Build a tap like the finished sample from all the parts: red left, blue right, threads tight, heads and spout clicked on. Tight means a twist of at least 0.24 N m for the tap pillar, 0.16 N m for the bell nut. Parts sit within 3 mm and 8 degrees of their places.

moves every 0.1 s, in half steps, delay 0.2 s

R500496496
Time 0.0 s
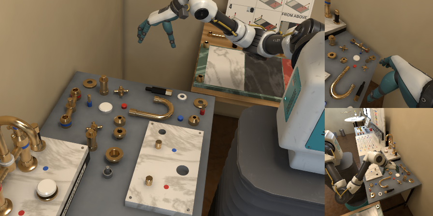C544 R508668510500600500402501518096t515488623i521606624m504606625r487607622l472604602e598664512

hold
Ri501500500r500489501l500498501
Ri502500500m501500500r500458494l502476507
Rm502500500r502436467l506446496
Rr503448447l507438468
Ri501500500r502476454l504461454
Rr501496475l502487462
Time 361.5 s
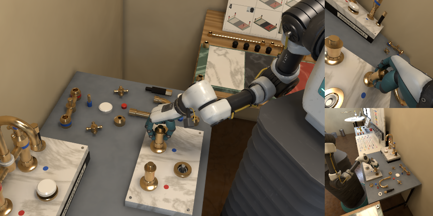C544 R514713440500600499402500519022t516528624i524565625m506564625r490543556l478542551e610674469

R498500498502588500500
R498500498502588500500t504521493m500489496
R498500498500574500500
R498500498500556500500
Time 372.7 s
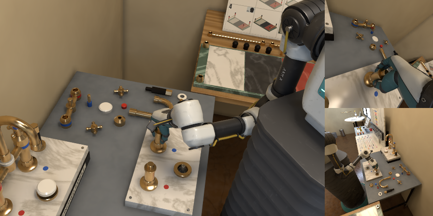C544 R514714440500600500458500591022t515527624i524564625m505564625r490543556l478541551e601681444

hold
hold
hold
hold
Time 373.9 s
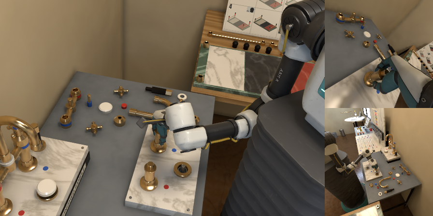C544 R514714440501600500473501596030t515524624i524569625m505568626r490543556l478541551e595682440

Rr500499505l501497504
Rr500500504l501498503
R500498498500496500500m500499500r500500502l501499503
R500498498500486500500r500500502
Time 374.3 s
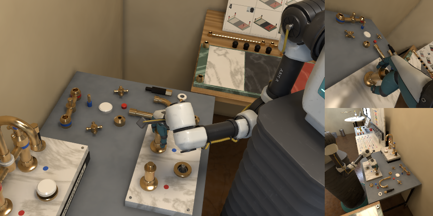C544 R514714440501600500473501596055t515512624i524582626m506582626r490541563l478540555e595681440

R500496498500472500500
R502496498500458500500l500500501
R502496498500444502500r500500501
R502496500500420502500
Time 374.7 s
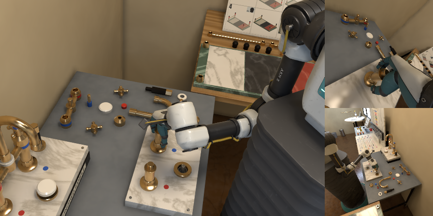C544 R514714440501600500464501593055t515512624i524581626m506581626r490541565l479539558e597681442

R500496500500398500500l500501501
R500498500500386500500
R500498498500388502500
R502498498498394502500
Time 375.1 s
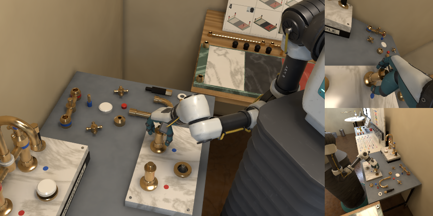C544 R514714440501600500423501563055t515512624i524581626m506581626r490541566l479539559e607679453

R500496496498398500500
R500496496498400498500
R500498496498402500500
R500498496498410500500
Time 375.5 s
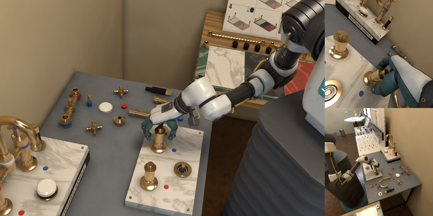C544 R514714441500600501400500504055t515512624i524581626m506581626r490541566l479539560e607666484

R500496496498418500500
R498496496500428498500
R498498496500436498500
R498500498500440500500
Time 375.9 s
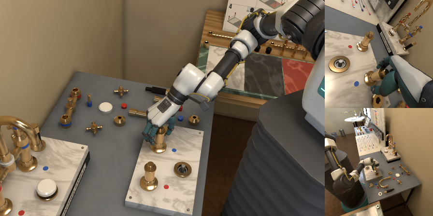C544 R515714441500600501422500437055t515512624i524581626m506581626r490541566l479539560e589641508

R498500500500442500500
R498498500500442500500
R498498498500442498500
R498498498500442498500
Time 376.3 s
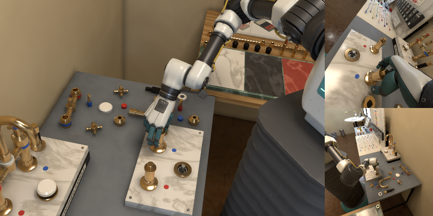C544 R514714441500600501455501411055t515512624i524581626m506581626r490541566l479539560e573627512

R500496496500442498500
R502496496500438500500
R502496496498432500500
R502496496498424498500
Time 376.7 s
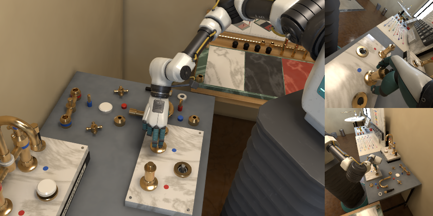C544 R514714442500600501493501400055t515512624i524581626m506581626r490541566l479539560e568629510

R500496498500416498500
R500498498502414500500
R500498496502424500500
R500498496502440500500
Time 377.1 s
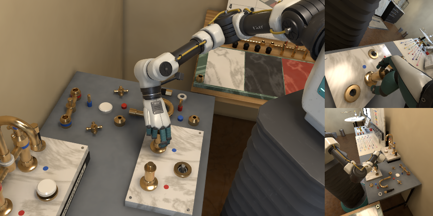C544 R514714442500600500542500409055t515512624i524581626m506581626r490541566l479539560e567645500

R500498498502464498500
hold
R500498500502498500500
R500498500
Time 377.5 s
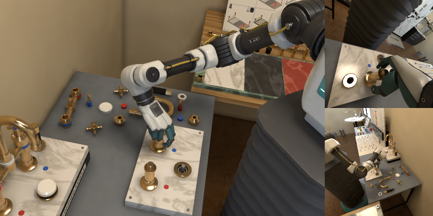C544 R514714441500600500576500435055t515512624i524581626m506581626r490541566l479539560e564658486

Rt500502500i500499500m500498500
Rt500505500i500495500m500494500
hold
Rt500505500i500495500m500494500
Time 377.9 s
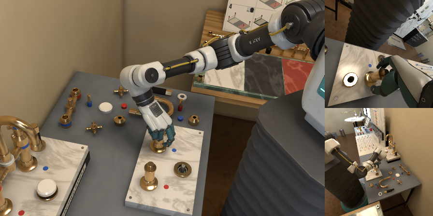C544 R513714441500600500577500436055t515512624i524581626m506581626r490541566l479539560e564658486

Rt500504500i500495500m500494500
Rt500504500i500494500m500494500
Rt500504500i500494500m500494500
Rt500504500i500494500m500494500
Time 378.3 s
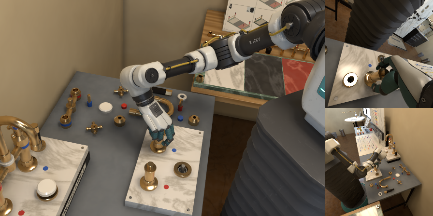C544 R513714441500600500576500435042t515518624i524575626m506573626r490541566l479539560e564658486

Rt500504500i500494500m500494500
Rt500504500i500494500m500494500
Rt500504500i500494500m500499499
Rt500505500i500499500m500500499
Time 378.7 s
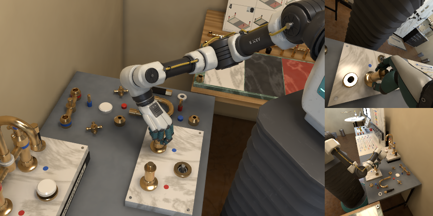C544 R513714441500600500576500435031t515522624i524569626m506567626r490541566l479539560e564658486

Rt500505500
Rt500501500i500496499m500497499
Rt501509498i499490498m500493498r500500498l500500498
Rt502516495i498486496m500488496r500500497
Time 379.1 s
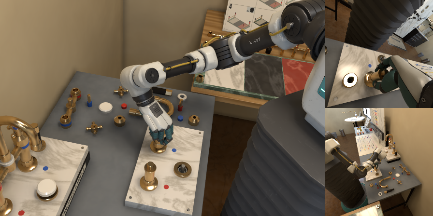C544 R514714441500600500576500435026t515526625i524566626m506567626r490541566l479539560e564658486

Rt502521493i497485495m499487495l501500497
Rt502521493r500500497
Rr500500497l501501497
hold
Rr500500497l500500498
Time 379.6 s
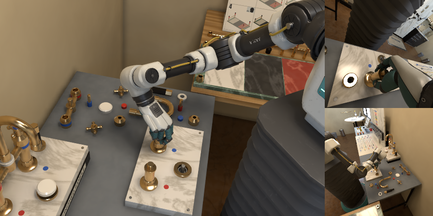C544 R514714441500600500576500435022t515527624i524564626m506564625r490540563l479539557e564658486

Rl500500498
R500498500500502500500
R500498500500506500500r500501497l500501498
R500498500500514500500
R500500498502528500500
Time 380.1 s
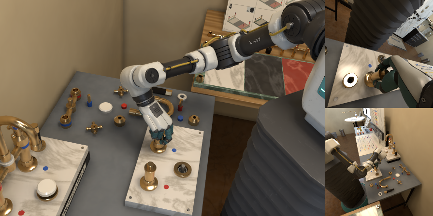C544 R514714441500600500576500435022t515528624i524564626m506564625r490540560l479540554e564658486

R500500498502542502500r500501498l500501498
R498498498500562502500
R498498500500578500500
R498498500500580500500
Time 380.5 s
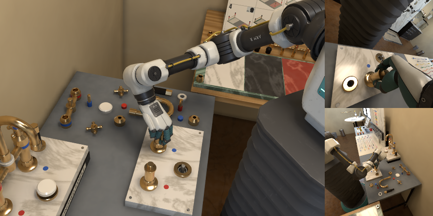C544 R514714441500600501567500426022t514527624i523564626m506564625r490541557l479541552e565654491

R500498498500572500500
R500498498500562502500
R498500500500556502500
R498500500500552502500
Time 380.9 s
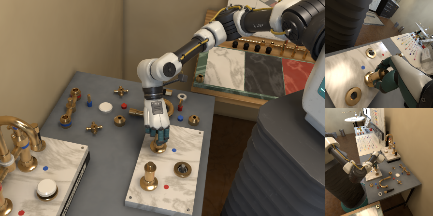C544 R514714441501600501520501402022t514528624i524564626m505564625r490542556l478542551e568638505

R498500500500552500500
R498498500500550500500
R500498500500550500500
R500498498500550500500
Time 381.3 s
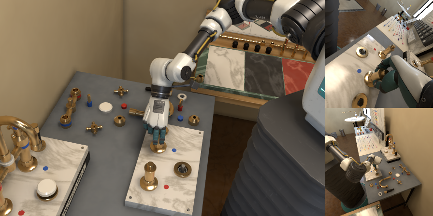C544 R514714441500600501488501401022t515528624i524564626m505564625r490542556l478542551e568627510

R500498498500552500500
R500498498500550502500
R500498498502550502500m500490496r499501500
R500498498502552500500
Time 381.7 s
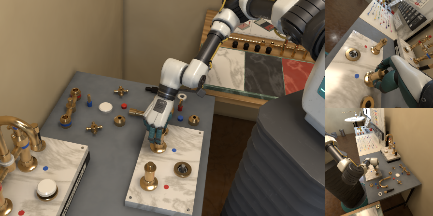C544 R514714441501600500451500413022t515528624i524564626m505564625r490542556l478542551e574628512

R500498498500556500500
R500498500500564500500
R500498500502574500500
R500498500502582500500
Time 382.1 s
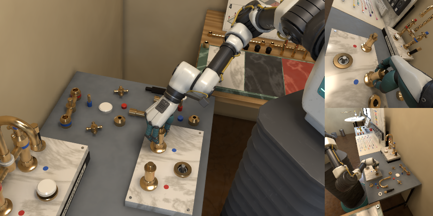C544 R514714441501600500427501432022t515528624i524564626m506564625r490543556l478542551e588640508

R500496498502586500500
R500496498502588500500
R500496500502588500500
R500498498502588500500
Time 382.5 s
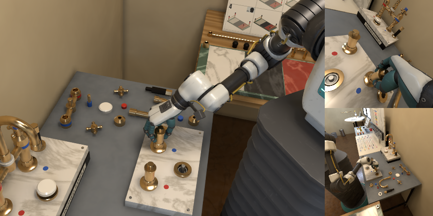C544 R514714441501600499403501477022t515528624i524564626m506564625r489543556l478542551e604662490

R500498498502588500500t500521493
R500498498502590500500
R500498500502590500500
R500498500502588498500
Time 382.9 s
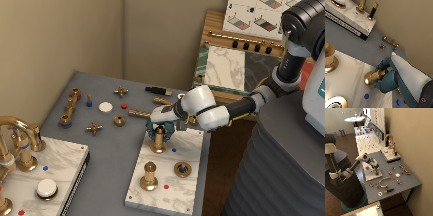C544 R514714440500600499410501543022t515527624i524564626m506564625r489543556l478542551e609676462

R502498500502586498500t501514496i499490497m500494498
R502498500502570500500
R502498500502550500500t502515496
R502498498500526498500
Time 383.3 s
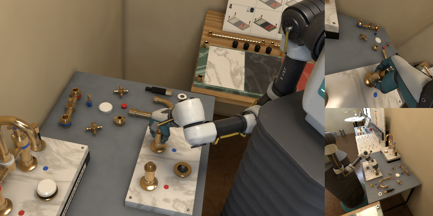C544 R513714440500600499445501584022t514527624i524564625m506564625r489543556l478542551e601681444

R502498498500510498500
Rt503517495m500493497
Rt503519495i498490497m500492497
Rt504521494i497489497m500491497
